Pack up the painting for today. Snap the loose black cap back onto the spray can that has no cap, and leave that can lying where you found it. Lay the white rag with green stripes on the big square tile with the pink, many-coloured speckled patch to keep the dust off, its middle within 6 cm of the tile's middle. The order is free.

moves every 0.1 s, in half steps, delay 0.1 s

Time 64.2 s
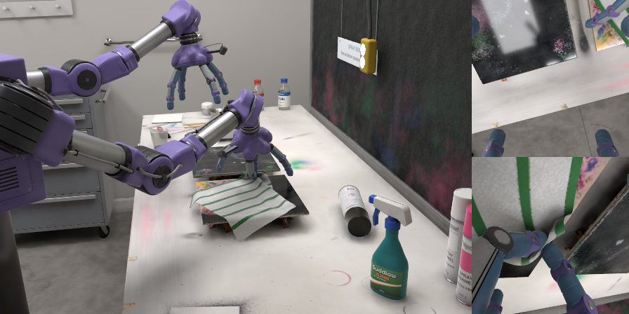C519 R509651651506590543516457589000t500481680i616500677m500498673r385500677 L465597685512599495560489421195t500610679i610500679m500390679r390500679

hold
hold
hold
hold
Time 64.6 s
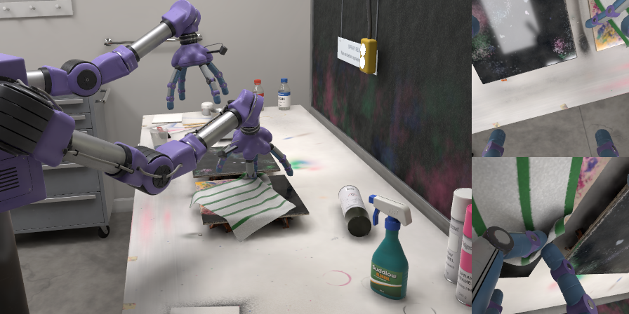C519 R509651651506590543516457589000t500481680i616500677m500498673r385500677 L465597685512599495560489421195t500610679i610500679m500390679r390500679

hold
hold
hold
hold
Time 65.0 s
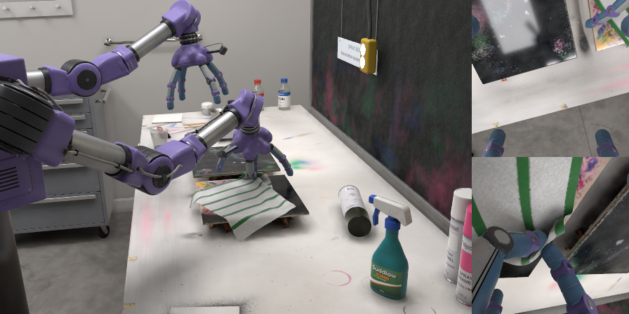C519 R509651651506590543516457589000t500481680i616500677m500498673r385500677 L465597685512599495560489421195t500610679i610500679m500390679r390500679

hold
hold
hold
hold
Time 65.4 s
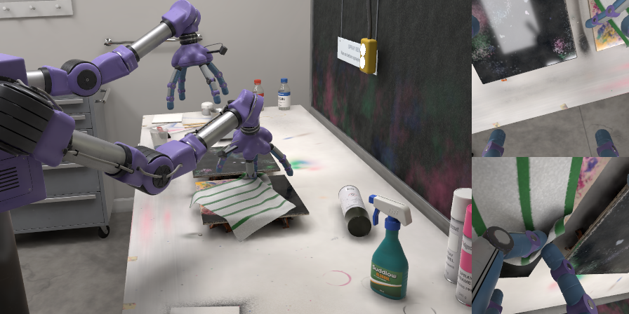C519 R509651651506590543516457589000t500481680i616500677m500498673r385500677 L465597685512599495560489421195t500610679i610500679m500390679r390500679

hold
hold
hold
hold
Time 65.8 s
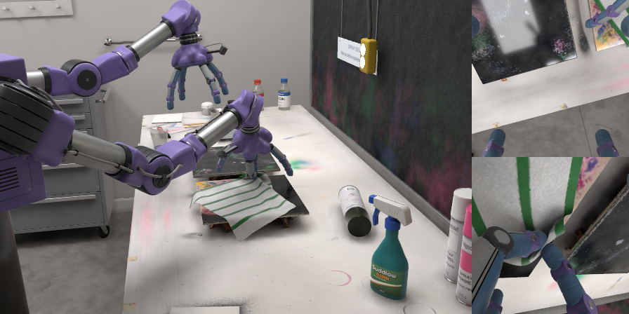C519 R509651651506590543516457589000t500481680i616500677m500498673r385500677 L465597685512599495560489421195t500610679i610500679m500390679r390500679

hold
hold
hold
hold
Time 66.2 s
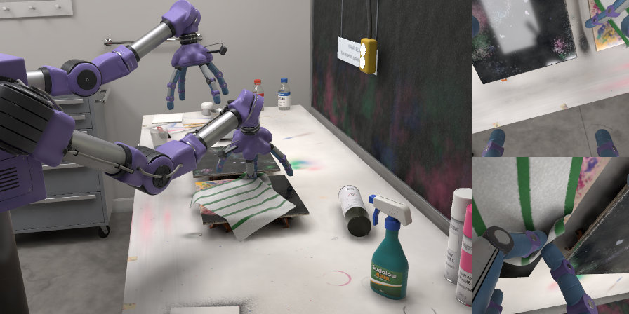C519 R509651651506590543516457589000t500481680i616500677m501498673r385500677 L465597685512599495560489421195t500610679i610500679m500390679r390500679

Rt500528481i503500498m499475478r497500499
Rt500514490i514500492m499496493r486500493
Rt500498497i524500485m499521503r478500488
Rt500491499m499529506r483500490
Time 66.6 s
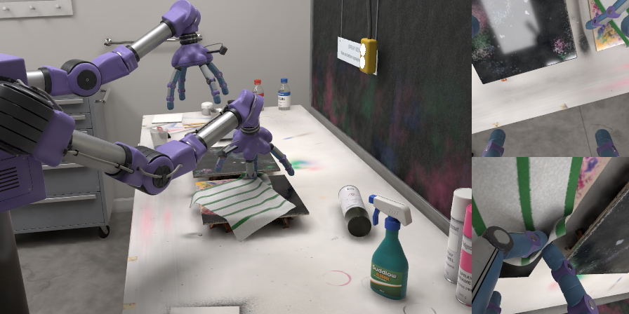C519 R509651651506590543516457589000t500482678i623500673m501500672r377500674 L465597685512599495560489421195t500610679i610500679m500390679r390500679

Rt500488502i515500490m499532508r484500489
Rt500491502i509500493m500518505r490500492
Rt500498501i507500495m500506502r491500492
hold
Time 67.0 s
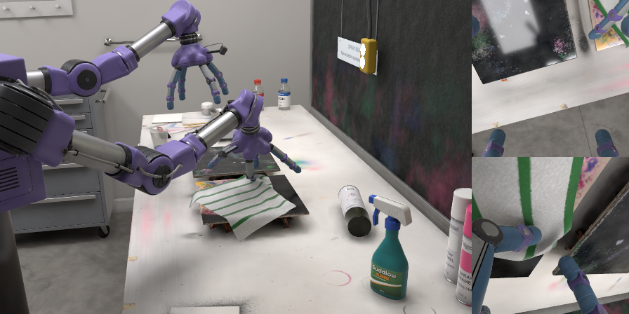C519 R509651651506590543516457589038t500472679i643500660m500529679r357500661 L465597685512599495560489421195t500610679i610500679m500390679r390500679

R500486500t500488500m500511500r498500498
R500458500t500476500m500523500r495500496
R504434491t500470500m500530500r495500496
R512424470
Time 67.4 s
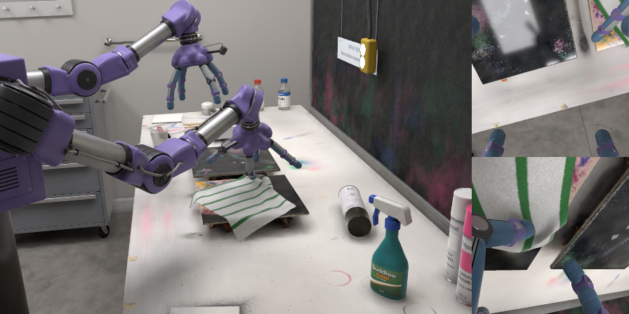C519 R510643651506590543516456588077t500451679i646500658m500547679r355500658 L465597685512599495560489421195t500610679i610500679m500390679r390500679

R524438441
R537464414
R543486397
R545490391
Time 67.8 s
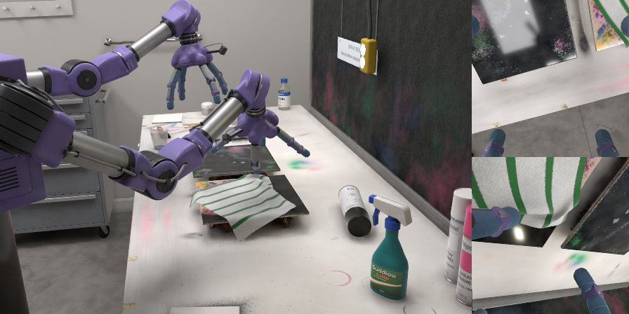C519 R515634637507590543516456588100t500440679i646500658m500560679r355500659 L465597685512599495560489421195t500610679i610500679m500390679r390500679

R543490392
R543490392
R546492392
R546490392
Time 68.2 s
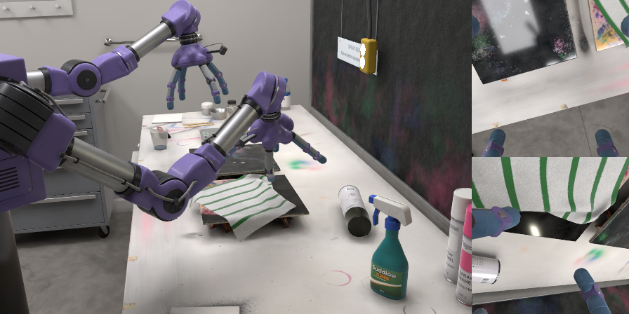C519 R524632615507590544516456588100t500440679i646500658m500560679r355500659 L465597685512599495560489421195t500610679i610500679m500390679r390500679

R543492392
R542490394
R538492405
R532494425
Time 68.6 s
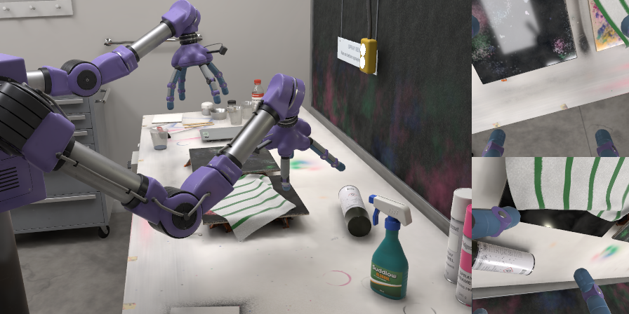C519 R533629593507590543516456588100t500440679i646500658m500560679r355500659 L465597685512599495560489421195t500610679i610500679m500390679r390500679

R520498454
R509498479
hold
hold
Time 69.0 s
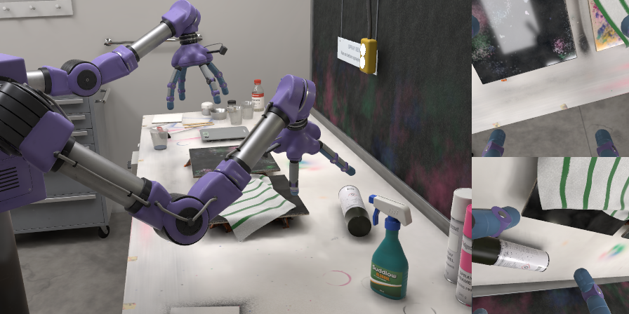C519 R536629585506590543516456588100t500440679i646500658m500560679r355500659 L465597685512599495560489421195t500610679i610500679m500390679r390500679

hold
hold
hold
hold
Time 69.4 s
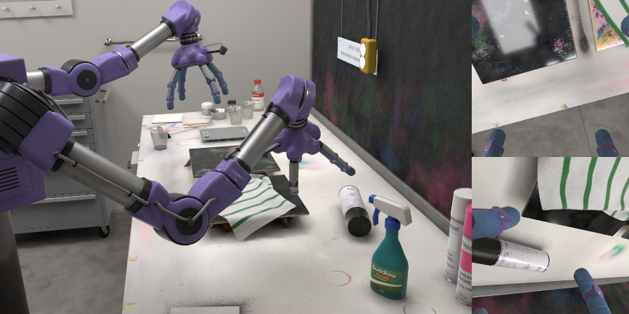C519 R536629585506590543516457589100t500440679i646500658m500560679r355500659 L465597685512599495560489421195t500610679i610500679m500390679r390500679

hold
hold
hold
hold
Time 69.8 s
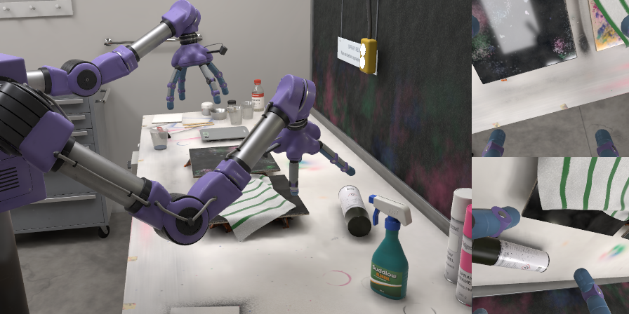C519 R536629585506590543516457589100t500440679i646500658m500560679r355500659 L465597685512599495560489421195t500610679i610500679m500390679r390500679

hold
hold
hold
hold
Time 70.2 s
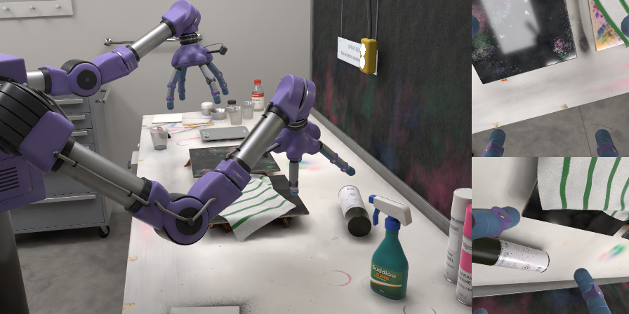C519 R536629585506590543516457589100t500440679i646500658m500560679r355500659 L465597685512599495560489421195t500610679i610500679m500390679r390500679

hold
hold
hold
hold
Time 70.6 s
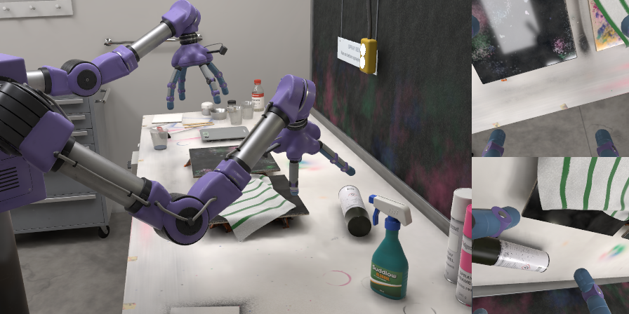C519 R536629585506590543516457589100t500440679i646500658m500560679r355500659 L465597685512599495560489421195t500610679i610500679m500390679r390500679

done
